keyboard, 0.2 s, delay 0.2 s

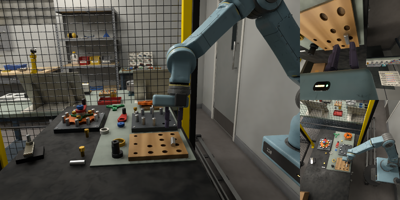R 77 250 615, -7 98 -21, 100 8 2, 25. Base. Camera 318, -1 27 96, 100 3 0

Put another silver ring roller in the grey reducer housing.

> a1 f12 s6 k3 e2 l1
